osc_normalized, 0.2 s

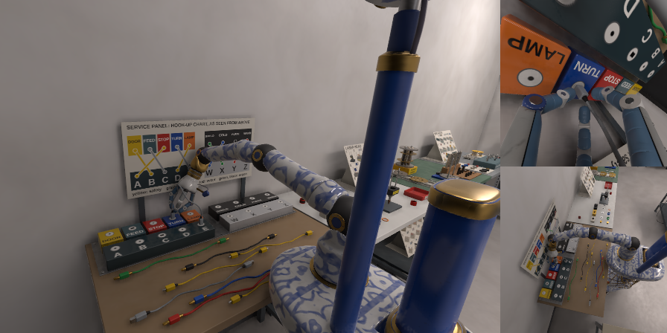R 699 226 90, 0 51 -86, -1 86 51, 26, tips 0 -22 147, 19 11 147, -16 11 146. Base. Camera -284 596 611, 76 -58 -30, -59 -81 6

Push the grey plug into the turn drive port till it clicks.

[-0.011, -0.138, 0.108, 0.000, 0.000, 0.000, 0.54, 0.000, 0.000, 0.000, 0.000, 0.000, 0.000, 0.000, 0.000, 0.000, 0.000, 0.000, 0.000]
